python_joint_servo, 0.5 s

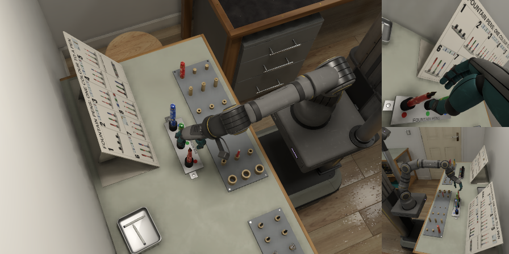R joints -47 20 -44 79 -11 58 46, 560 46 1016, 0 0 -100, 83 -56 0, 33, tips 13 16 105, 18 62 106, 4 62 105. Torso joints 435. Base. Camera 776 476 2148, -19 -39 -90, -92 38 3
arm.servo_j([-0.822, 0.353, -0.776, 1.387, -0.200, 1.011, 0.798])
arm.gripper.move(0.033)
arm.move_thumb(0.013, 0.016, 0.105)
arm.move_index(0.018, 0.062, 0.106)
arm.move_middle(0.004, 0.062, 0.105)
torso.move(0.435)
base.move(0.000, 0.000, 0.000)

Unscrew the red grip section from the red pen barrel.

arm.servo_j([-0.894, 0.466, -0.861, 1.430, -0.188, 1.002, 1.013])
arm.move_index(0.017, 0.062, 0.106)
arm.move_middle(0.003, 0.062, 0.106)
